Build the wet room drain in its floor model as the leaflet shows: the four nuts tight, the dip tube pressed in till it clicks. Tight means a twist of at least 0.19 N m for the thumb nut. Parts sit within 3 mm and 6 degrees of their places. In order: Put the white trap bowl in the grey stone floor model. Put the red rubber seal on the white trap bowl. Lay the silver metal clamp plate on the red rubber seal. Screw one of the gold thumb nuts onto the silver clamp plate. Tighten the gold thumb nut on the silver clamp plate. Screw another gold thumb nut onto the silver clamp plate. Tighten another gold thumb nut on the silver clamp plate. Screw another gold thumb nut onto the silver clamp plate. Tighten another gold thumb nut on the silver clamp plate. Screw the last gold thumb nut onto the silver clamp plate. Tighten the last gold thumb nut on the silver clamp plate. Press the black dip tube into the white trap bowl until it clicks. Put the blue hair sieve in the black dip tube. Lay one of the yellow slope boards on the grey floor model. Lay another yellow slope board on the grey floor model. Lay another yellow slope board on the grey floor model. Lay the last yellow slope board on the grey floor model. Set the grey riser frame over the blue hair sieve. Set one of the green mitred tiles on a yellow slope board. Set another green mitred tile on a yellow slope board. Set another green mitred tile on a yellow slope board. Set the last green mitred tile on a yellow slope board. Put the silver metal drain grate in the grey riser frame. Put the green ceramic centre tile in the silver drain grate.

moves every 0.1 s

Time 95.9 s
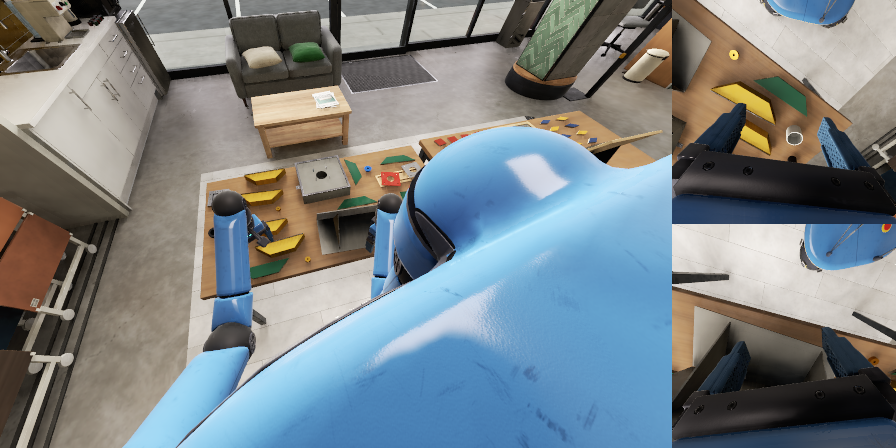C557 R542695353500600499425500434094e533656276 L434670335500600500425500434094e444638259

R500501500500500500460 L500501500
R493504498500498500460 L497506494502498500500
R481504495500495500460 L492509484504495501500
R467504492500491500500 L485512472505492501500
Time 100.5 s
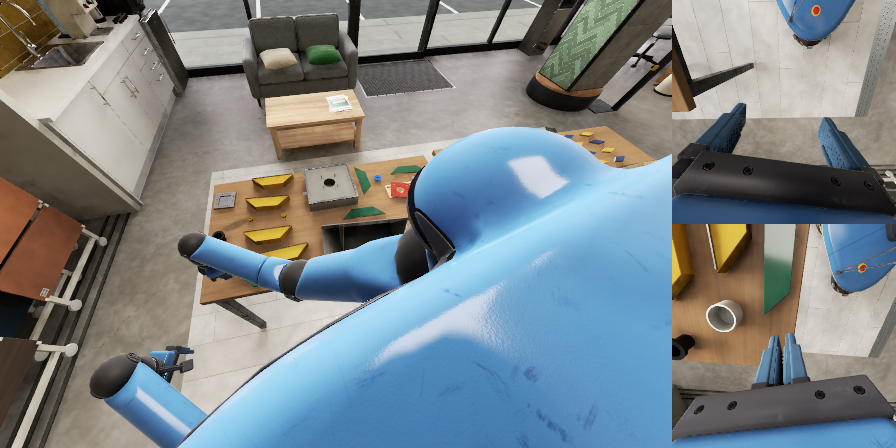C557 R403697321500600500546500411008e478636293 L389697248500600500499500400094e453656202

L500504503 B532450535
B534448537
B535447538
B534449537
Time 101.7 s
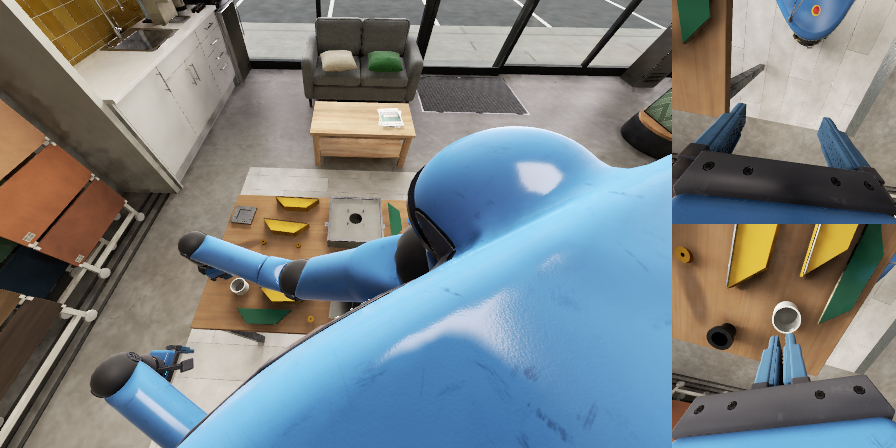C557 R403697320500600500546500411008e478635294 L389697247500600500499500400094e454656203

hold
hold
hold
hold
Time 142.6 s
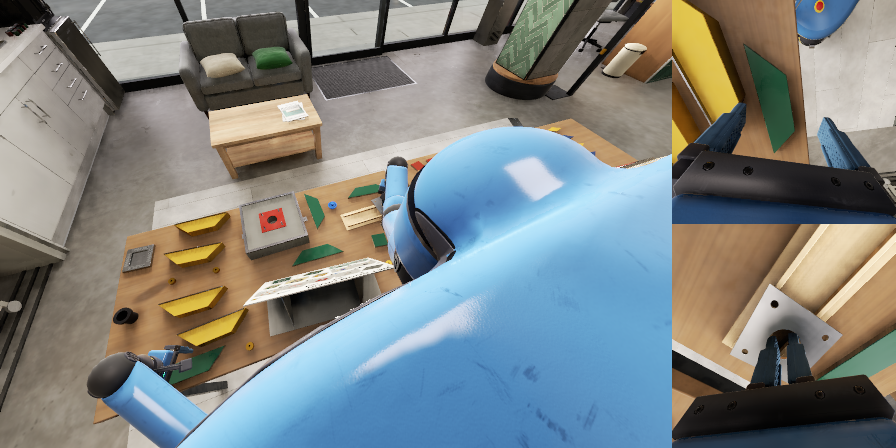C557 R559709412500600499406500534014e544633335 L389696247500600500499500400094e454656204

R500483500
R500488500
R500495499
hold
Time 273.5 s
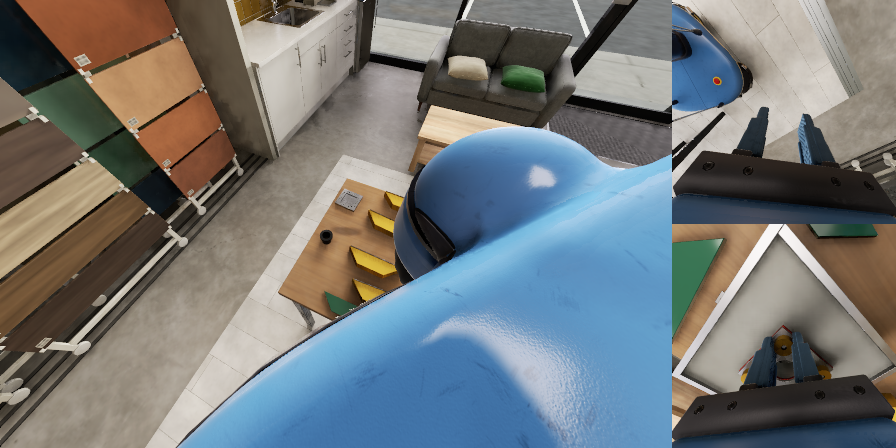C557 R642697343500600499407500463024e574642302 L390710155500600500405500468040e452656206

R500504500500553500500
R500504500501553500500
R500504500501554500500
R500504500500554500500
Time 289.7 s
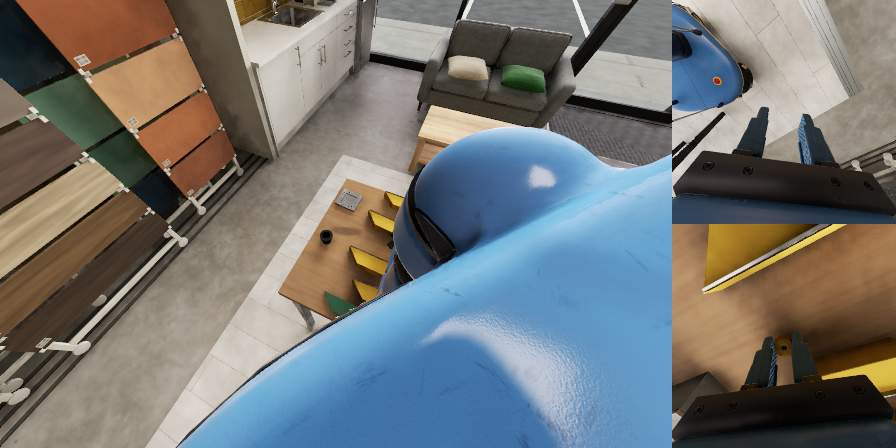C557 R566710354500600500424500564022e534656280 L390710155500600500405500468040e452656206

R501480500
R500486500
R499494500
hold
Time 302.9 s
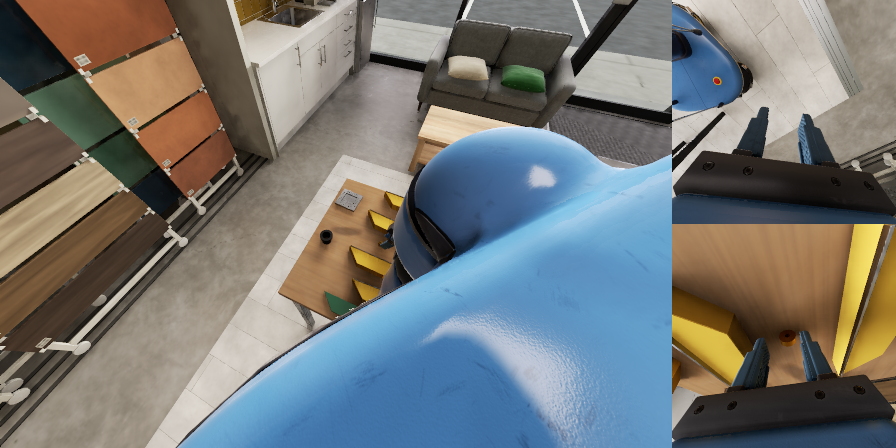C557 R551707360468593518451500413042e534656278 L390710155500600500405500468040e452656206

hold
R495512499499501500500
R491519499499503500500
R492519500
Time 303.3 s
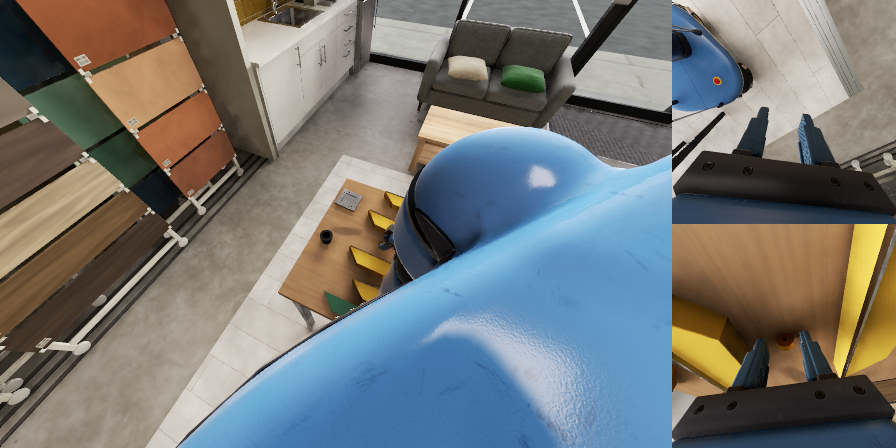C557 R549710360468593518449499414042e533656277 L390710155500600500405500468040e452656206

R495515501500501500460
R498510501500500500460
R500506500500500500460
R500504500501500500462
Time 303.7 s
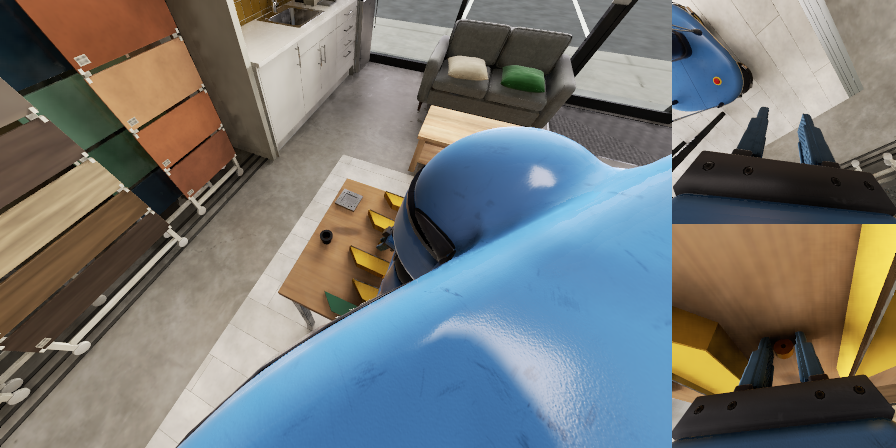C557 R548713360468593518449499414024e533656277 L390710155500600500405500468040e452656206

hold
hold
R500503500499500499500
R500497500497500495500
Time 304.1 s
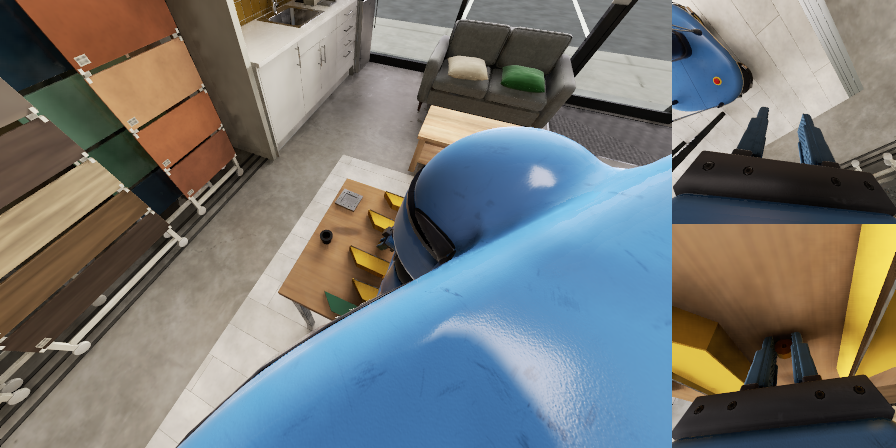C557 R548713360468593519449500414022e533656277 L390710155500600500405500468040e452656206

R500491501494500490500
R500494501490499484500
R501499501487499479500
R501502502487499476500
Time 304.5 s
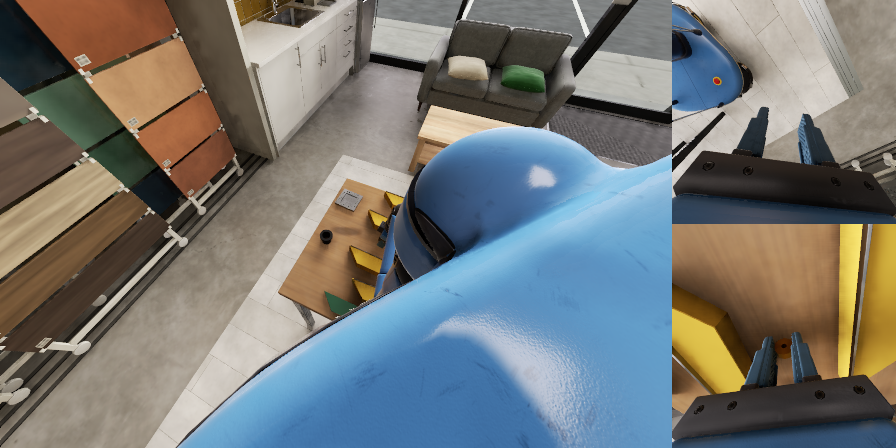C557 R548709360491600504449499414022e534656280 L390710155500600500405500468040e452656206

R501503502486498475500
R502503502485499475500
R502503501486499475500
R501504500486499476500
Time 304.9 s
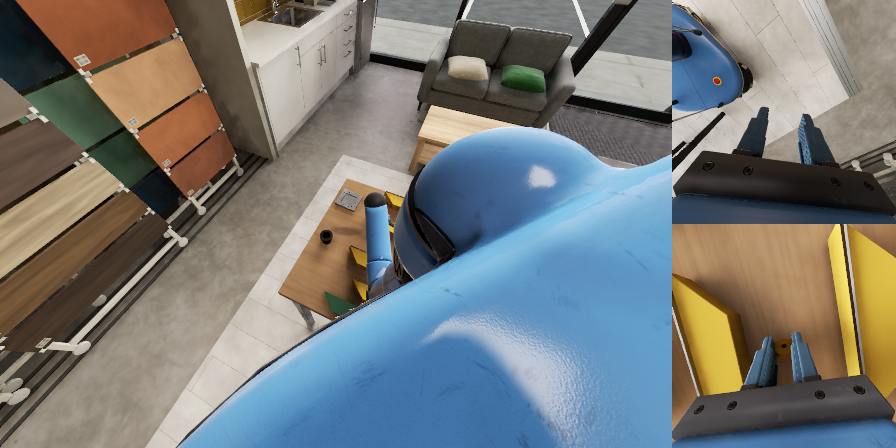C557 R549709361530594483451500413022e533655291 L390710155500600500405500468040e452656206

R500505500486499477500
R500506500487500478500
R500506500488500478500
R500506501489500479500
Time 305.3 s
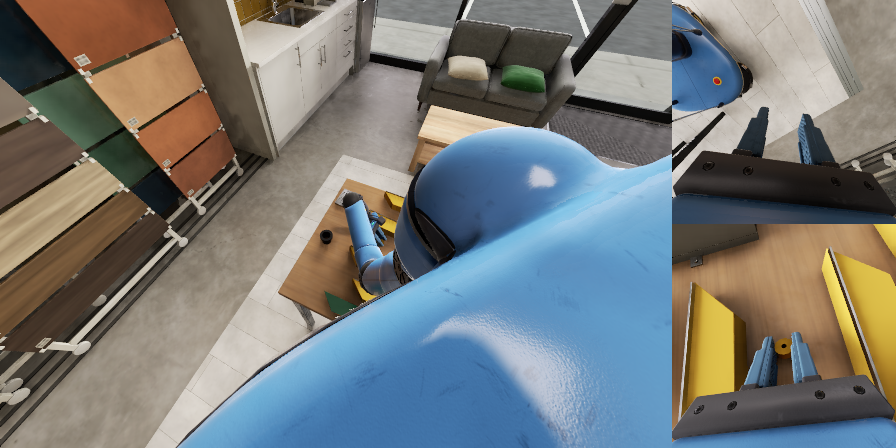C557 R549710361560573466451499413022e528651304 L390710155500600500405500468040e452656206

R500506501490500481500
R500505500492500486500
R499504499494500491500
R499504499497500496500
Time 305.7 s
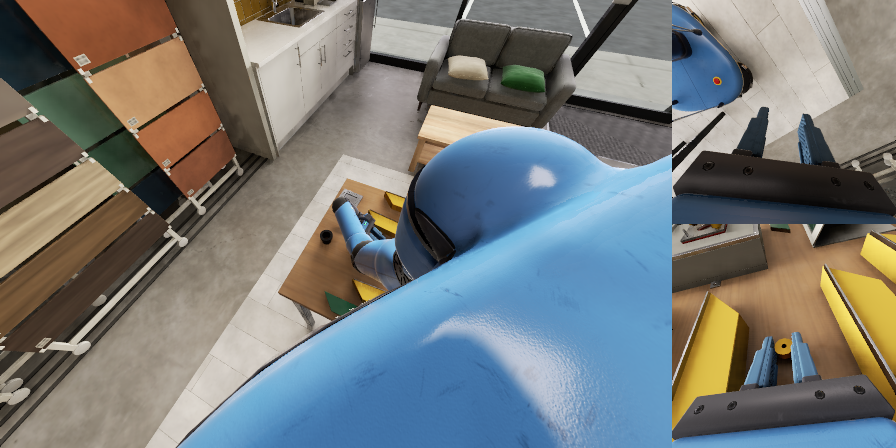C557 R549711361574552458451500413022e523646315 L390710155500600500405500468040e452656206

hold
hold
R500506499
R500508500500500500522
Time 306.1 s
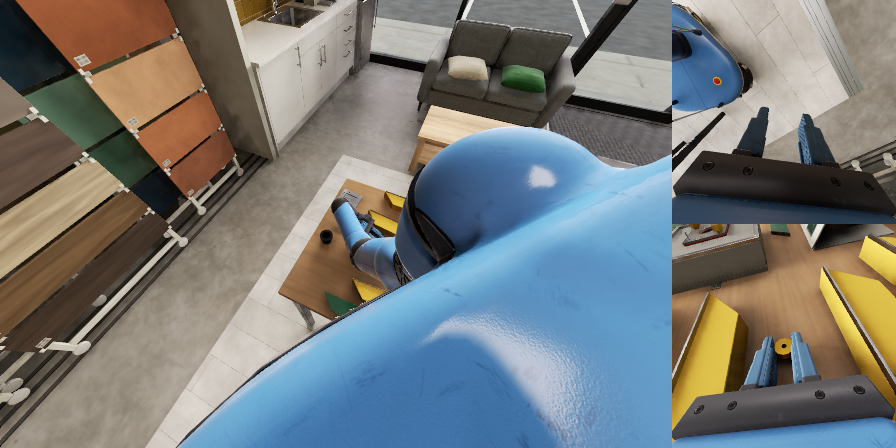C557 R549711361575551458451499413022e522646317 L390710155500600500405500468040e452656206

hold
hold
hold
hold
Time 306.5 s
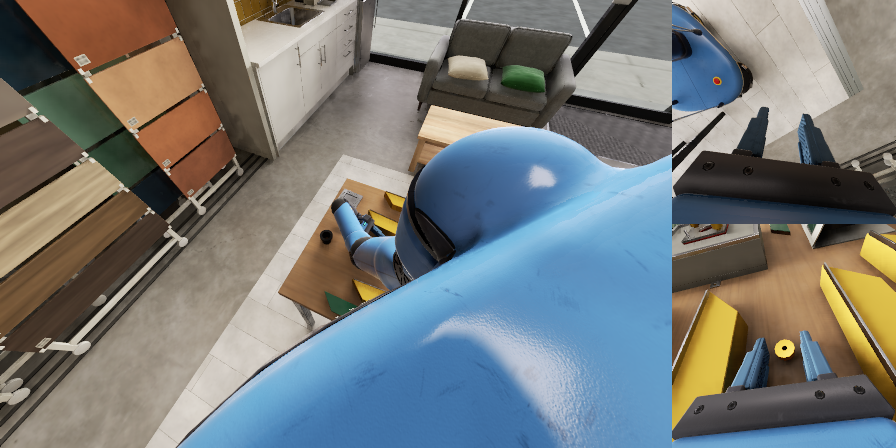C557 R549712361575551458451499413044e522646317 L390710155500600500405500468040e452656206

hold
R500503500501500501500
R500498500504500506500
R500493500507500513500
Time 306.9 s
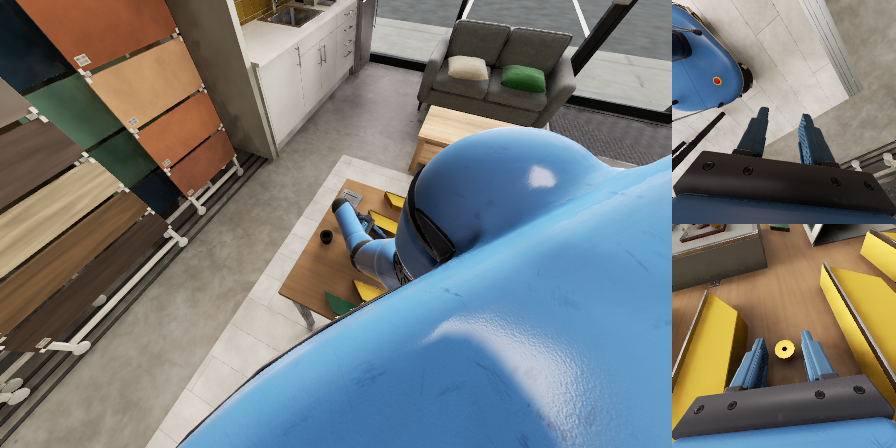C557 R549711361573555459451500413044e524647313 L391710155500600500405500468040e452656206

R501494499511500520500
R501498499514500524500
R500501500516500528500
R498501501518500533500
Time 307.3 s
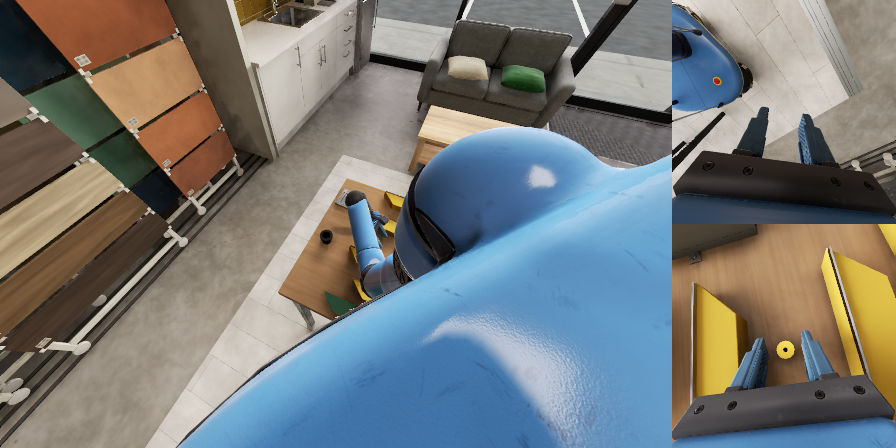C557 R549708361547584474451500413044e530653297 L390710155500600500405500468040e452656206

R497500502518500532500
R497499502516500527500
R498499502512500520500
R499501501507500514500
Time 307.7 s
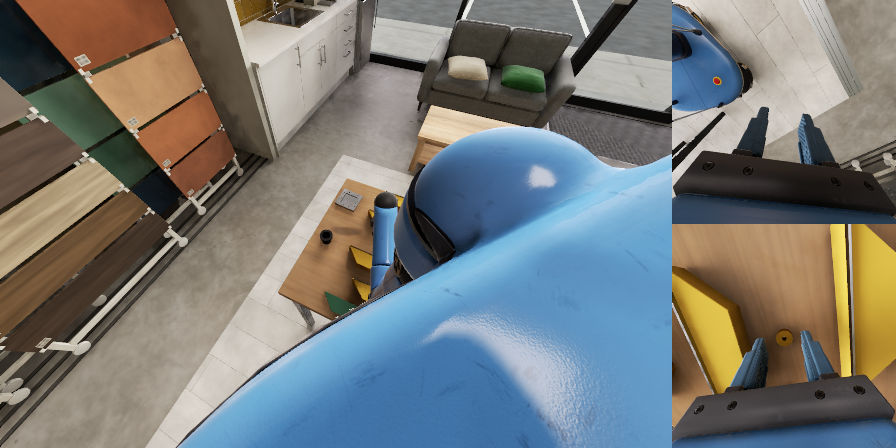C557 R547706362507600497451500413044e534655285 L390710155500600500405500468040e452656206

R499503500504500508500
hold
hold
R500514500
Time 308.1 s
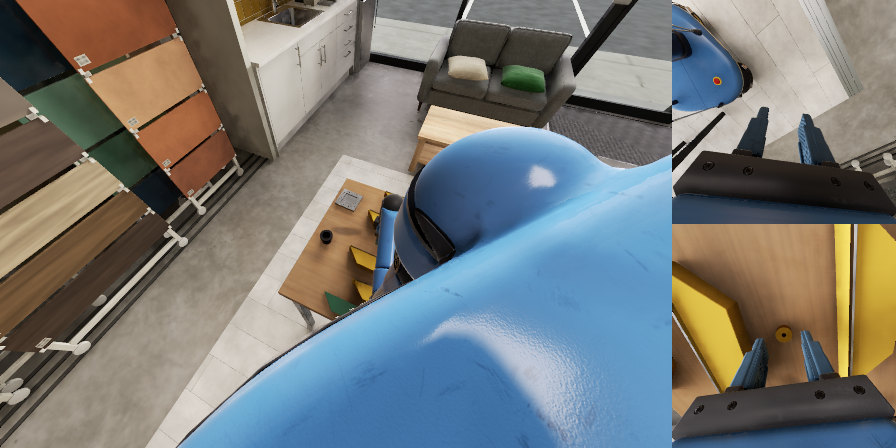C557 R547705362500600500451500413044e534655283 L390710155500600500405500468040e452656206

R500523500499500500500
R500523500
R500518500
R500512500
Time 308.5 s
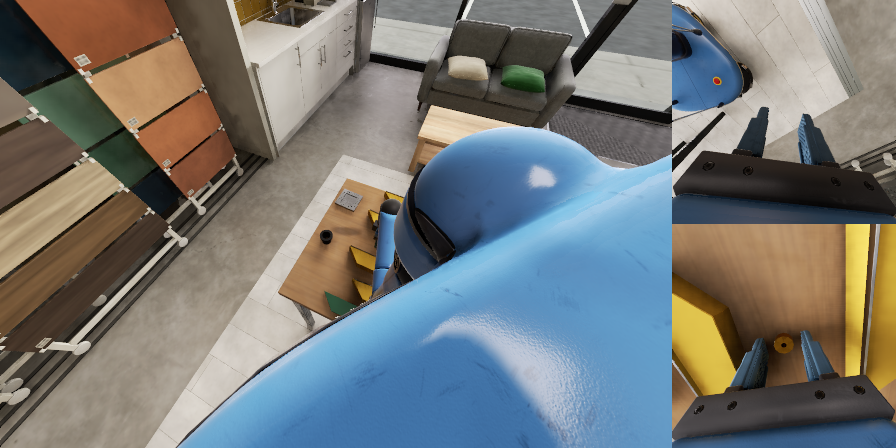C557 R547712362500600499451499413044e534655283 L390710155500600500405500468040e452656206

hold
hold
R500503499500500500460
R500504499500500500460
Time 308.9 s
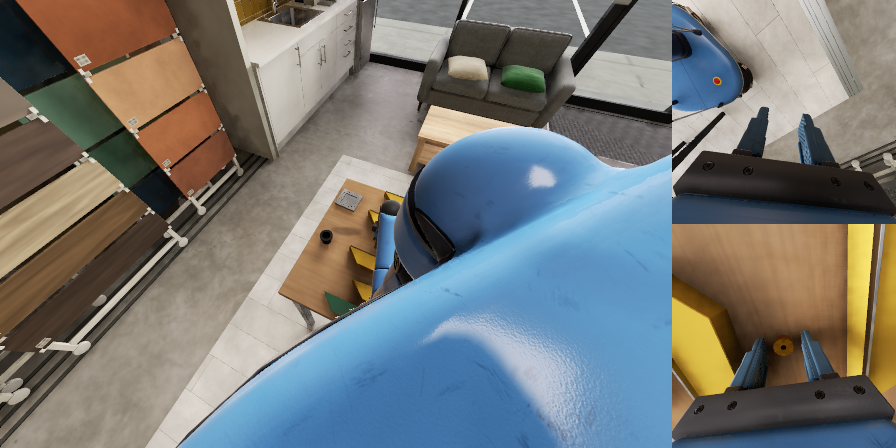C557 R547714362500600499451499413044e534655283 L390710155500600500405500468040e452656206

R500504500500500500460
R500504500500500500461
hold
hold
R500502500
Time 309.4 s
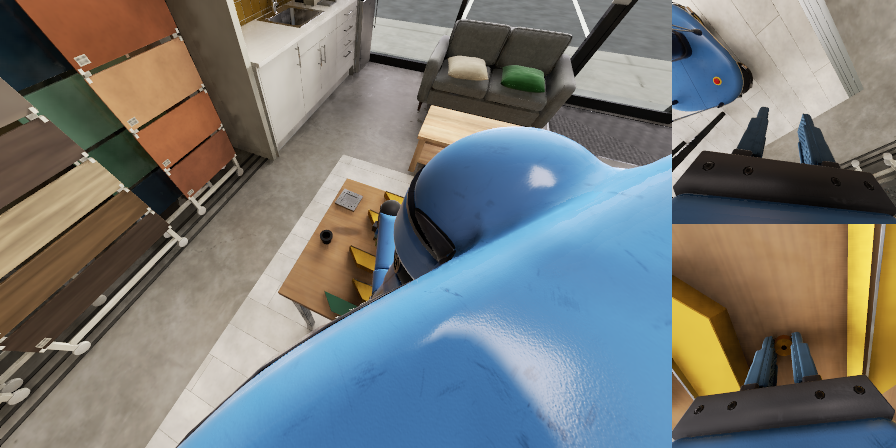C557 R547714362500600499451500413022e534655283 L390710155500600500405500468040e452656206

R500491500
R500480500
R500480500
R500486500
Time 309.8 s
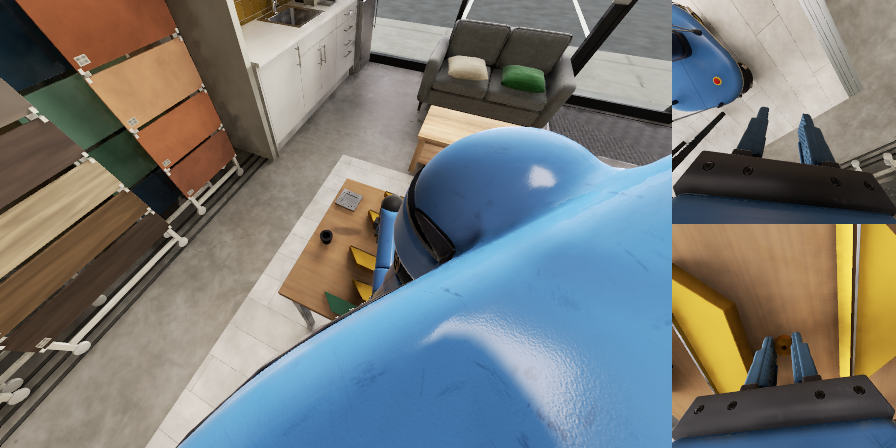C557 R547706362500600500451500413022e534655283 L390710155500600500405500468040e452656206

R500495500
hold
hold
R507500501500499500500
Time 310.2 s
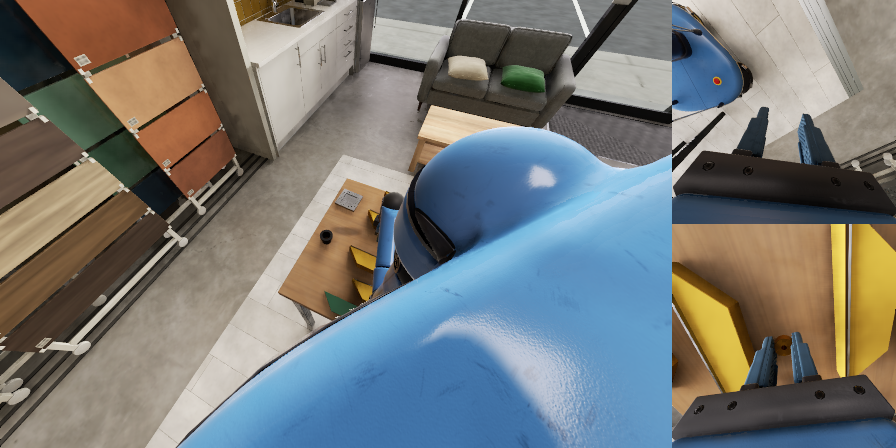C557 R547704362500600499451499413022e534655284 L390710155500600500405500468040e452656206

R516496501500497500500
R529496502500493500500
R542497503500490500500
R552497503500488499500
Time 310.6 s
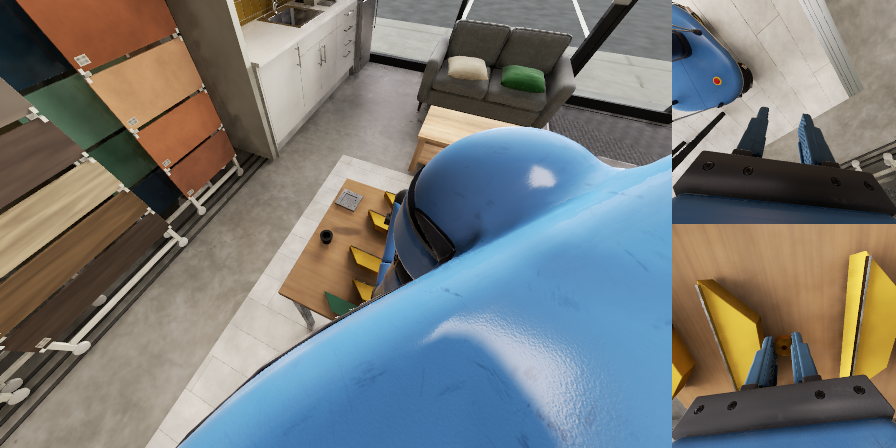C557 R560700363499600499460499408022e536655288 L391710155500600500405500468040e452656206

R557496504500487499500
R559496504500487499500
R559496504500487499500
R558496504500486499500
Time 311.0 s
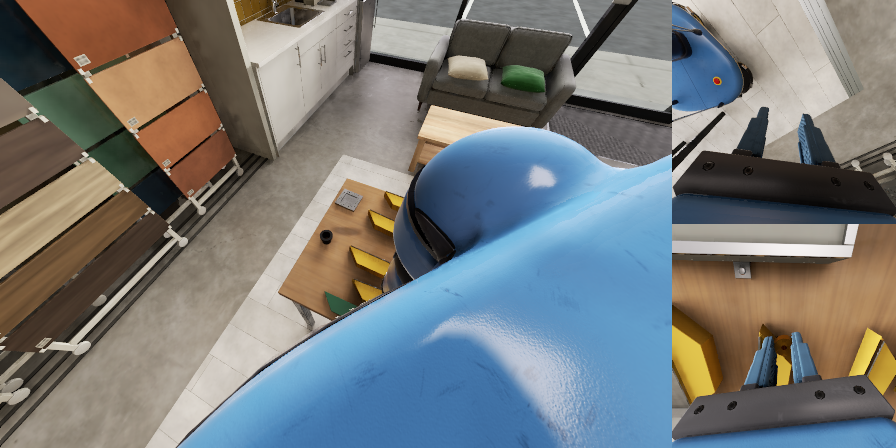C557 R582697364500600500477500403022e545653297 L390710155500600500405500468040e452656206

R558495504500486499500
R558496504500487500500
R558496503500487500500
R556496503500487499500
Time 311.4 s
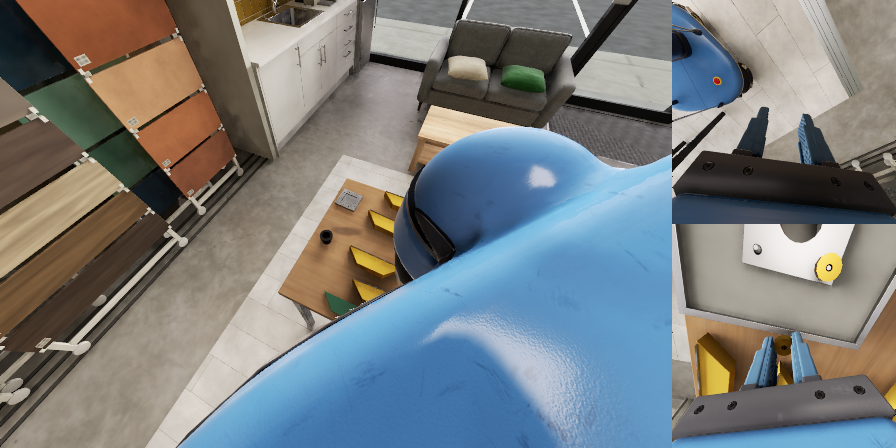C557 R611694366499600499500499400022e559646307 L390710155500600500405500468040e452656206

R553496503500488499500
R545497502500490499500
R534498502501492499500
R521503501501495499500
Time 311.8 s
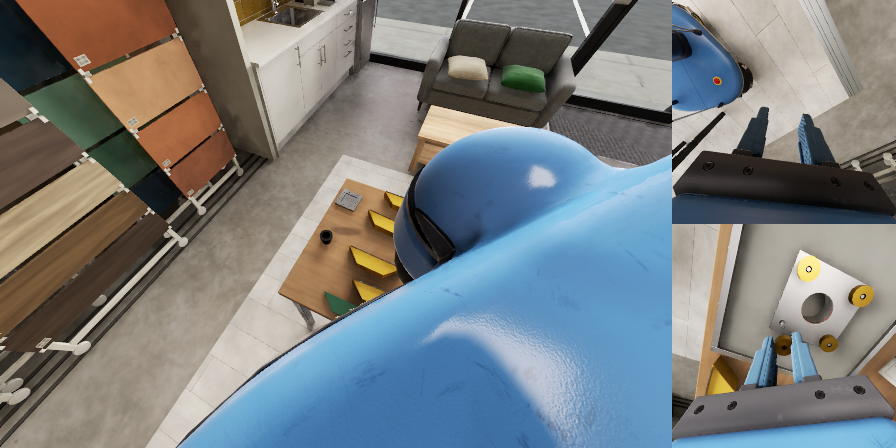C557 R631691367500600500516500401022e572638313 L390710155500600500405500468040e452656206

R511506501500497500500
R504506500
hold
hold
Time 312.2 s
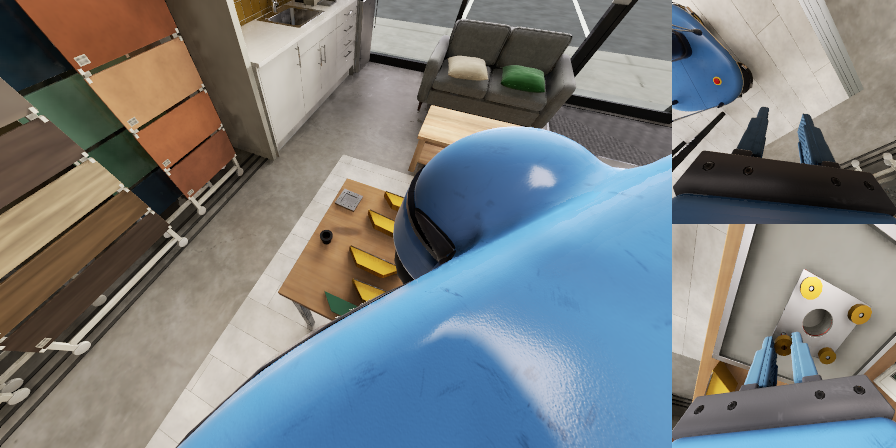C557 R634692367500600500519500402022e575636314 L390710155500600500405500468040e452656206

hold
R500509500
R500515500500500499500
R500515500
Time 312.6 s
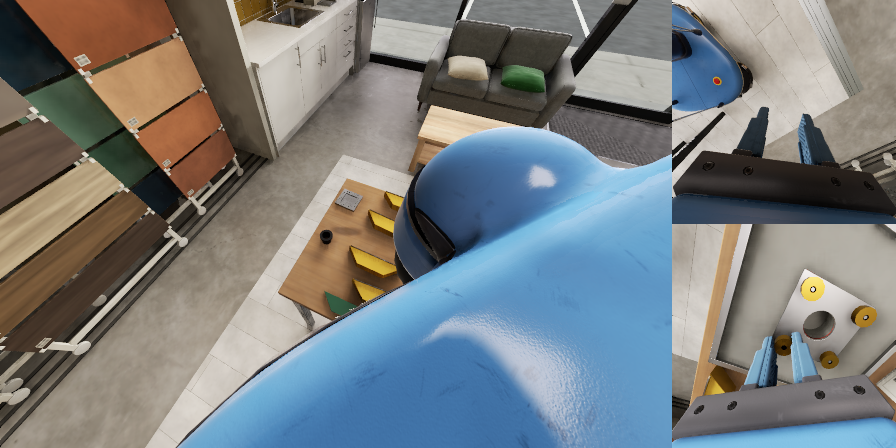C557 R634695367501600500519499402022e574637314 L390710155500600500405500468040e452656206

R500512500
R500508500
hold
hold
hold
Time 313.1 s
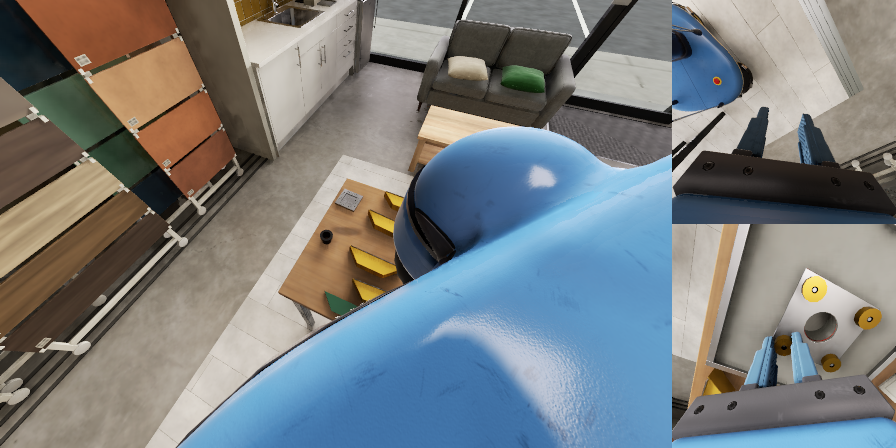C557 R634696367501600500519499402022e574637314 L391710155500600500405500468040e452656206

R500506500500522500500
R500506500501543500500
R500506500501550500500
R500506500500551500500
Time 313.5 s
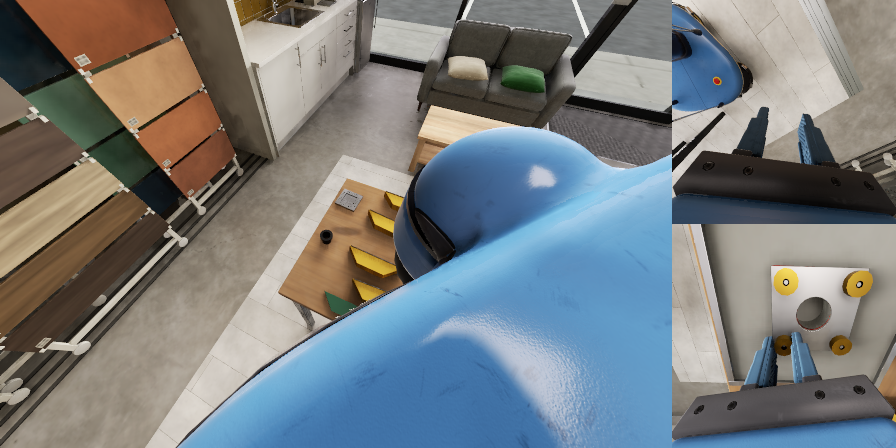C557 R634696367501600500468500405022e574637314 L391710155500600500405500468040e452656206

R500506500500552500500
R500506500500552500500
R500506500500552500500
R500506500501551500500
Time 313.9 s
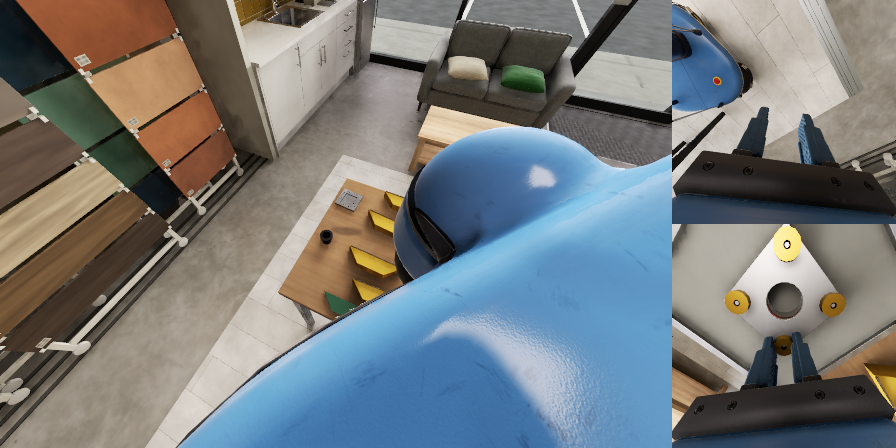C557 R634696367500600499410500456022e574637314 L391710155500600500405500468040e452656206

R500506500501551500500
R500506500500552500500
R500506500500552500500
R500506500501551500500
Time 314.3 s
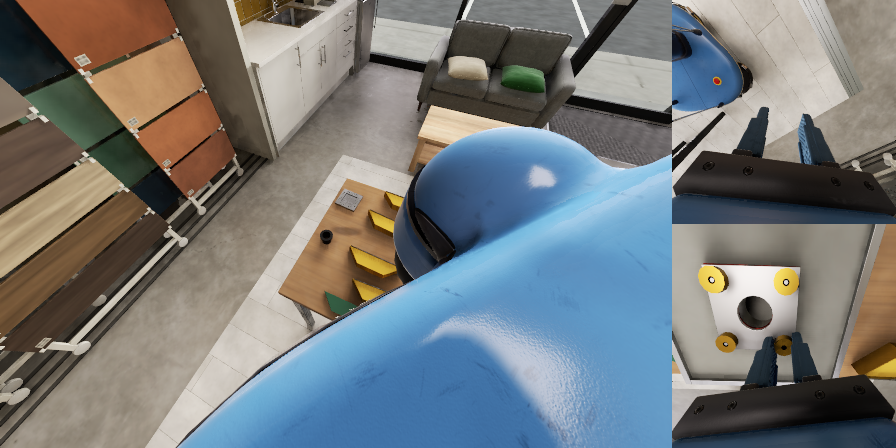C557 R634696367500600500403500522022e574637314 L391710155500600500405500468040e452656206

R500506500501551500500
R500506500500552500500
R500506500500552500500
R500506500501551500500
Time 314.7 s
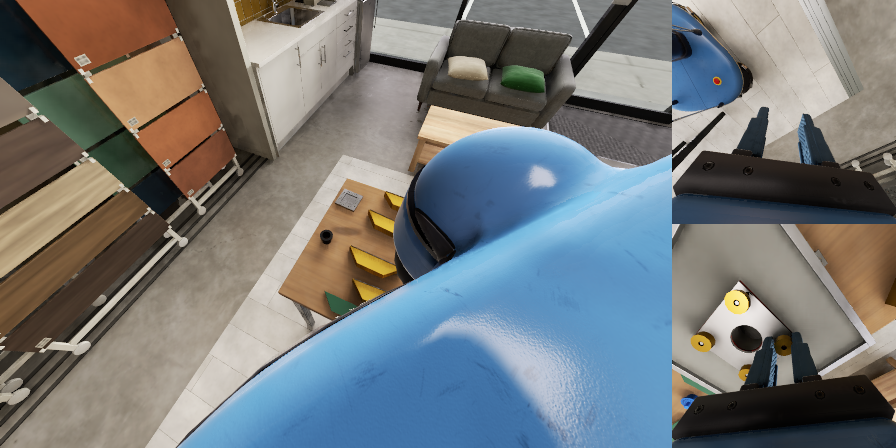C557 R634696367500600500447500585022e574637314 L391710155500600500405500468040e452656206

R500506500500551500500
R500506500500552501500
R500506500501552500500
R501506500501551500500
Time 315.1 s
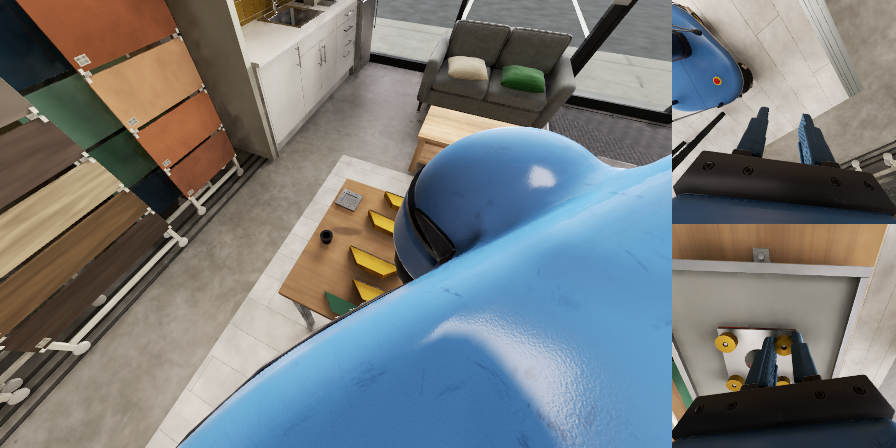C557 R634696367500600500531500595022e574637314 L391710155500600500405500468040e452656206

R501506500501551500500
R500506500500552500500
R500506500500552500500
R500506500501551500500
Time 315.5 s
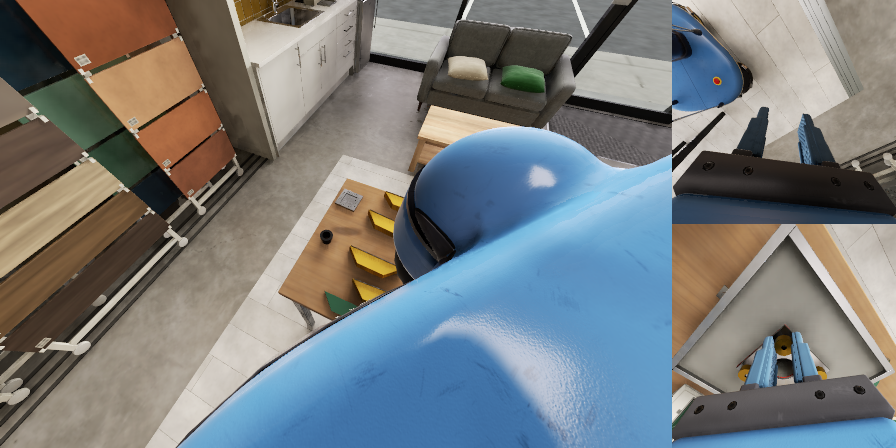C557 R634696367500600500589499545022e574637314 L391710155500600500405500468040e452656206

R500506500501551500500
R500506500500552500500
R500506500500552500500
R500506500500548500514
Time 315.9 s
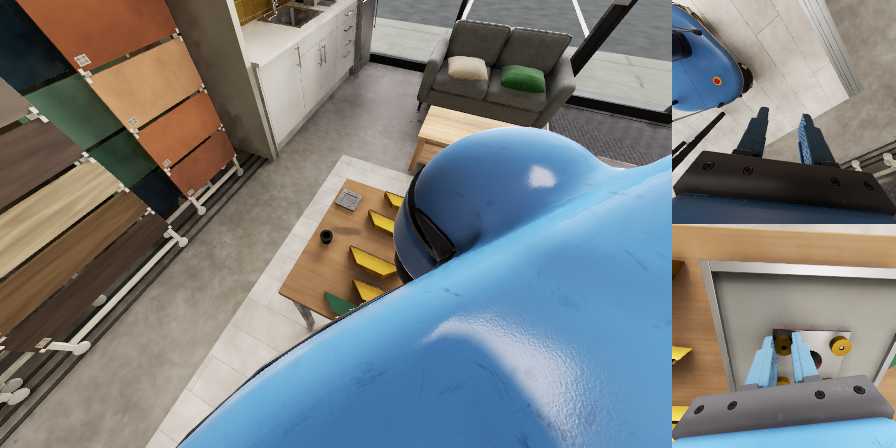C557 R634696367501600500598499479022e574637314 L391710155500600500405500468040e452656206

R500506500500529500512
R500506500500510500500
hold
hold
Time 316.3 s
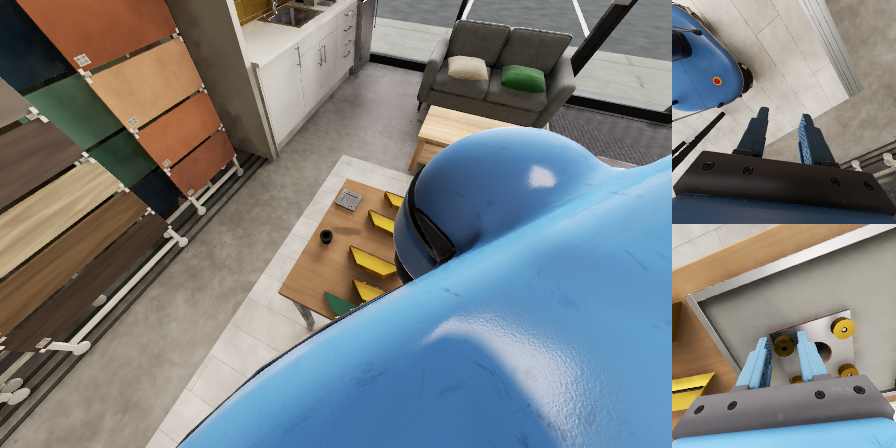C557 R634697367501600500584499446034e574637314 L390710155500600500405500468040e452656206

hold
R500503500500497500500
R500503500500478500500
R500503500500457500500
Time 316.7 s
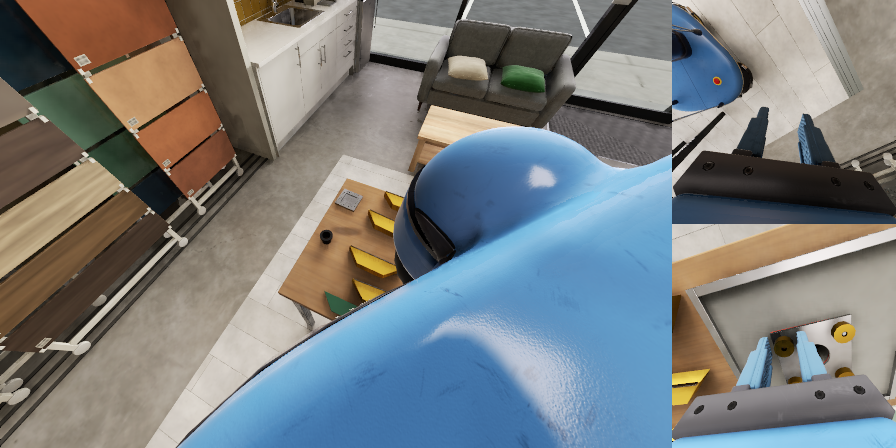C557 R634697367501600500591499459034e574637314 L390710155500600500405500468040e452656206

R500504500500448500500
R500504500500446500500
R500504500500447500500
R500504499500447500500
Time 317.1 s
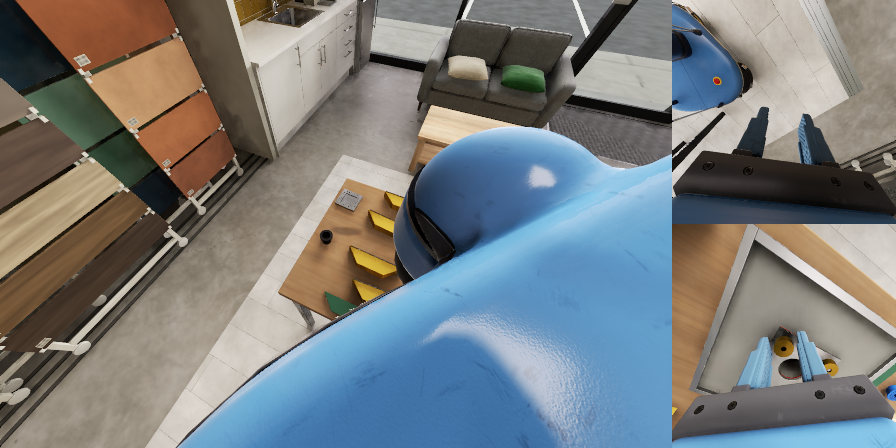C557 R634697367501600500593499537034e574637314 L390710155500600500405500468040e452656206

R500504499500447500500
R500503500500447500500
R500503500500447500500
R500504500500447500500
